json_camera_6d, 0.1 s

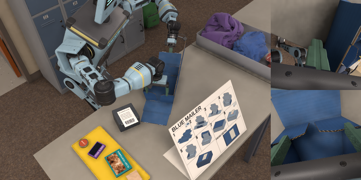R 122 13 1507, 9 68 73, -96 -14 24, 105. L 234 -223 1788, -11 99 12, -26 9 -96, 0. Base. Camera 1188, -9 -69 -72
{"right": {"position": [0.122, 0.013, 1.507], "rotation": [-0.264, 0.718, -0.643, -0.960, -0.136, 0.243], "gripper": 0.105}, "left": {"position": [0.234, -0.223, 1.788], "rotation": [0.961, 0.132, -0.245, -0.257, 0.088, -0.962], "gripper": 0.000}, "base": [0.000, 0.000, 0.000]}

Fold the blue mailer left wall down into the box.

{"right": {"position": [0.123, 0.021, 1.515], "rotation": [-0.265, 0.716, -0.646, -0.960, -0.135, 0.244], "gripper": 0.106}, "left": {"position": [0.235, -0.222, 1.787], "rotation": [0.961, 0.132, -0.244, -0.256, 0.088, -0.963], "gripper": 0.000}, "base": [0.000, 0.000, 0.000]}
